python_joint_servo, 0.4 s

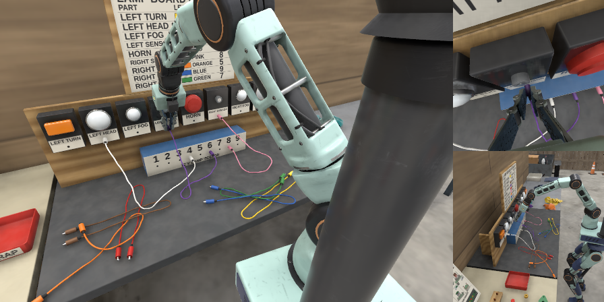R joints -40 33 -27 86 14 36 3, 666 218 197, 48 7 -87, 15 -99 0, 13. Torso joints 360. Base. Camera -158 268 558, 81 -28 -52, -33 -94 -1
arm.servo_j([-0.698, 0.573, -0.466, 1.505, 0.250, 0.620, 0.048])
arm.gripper.move(0.013)
torso.move(0.360)
base.move(0.000, 0.000, 0.000)

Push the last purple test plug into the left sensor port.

arm.servo_j([-0.661, 0.627, -0.456, 1.377, 0.256, 0.763, 0.054])
arm.gripper.move(0.000)
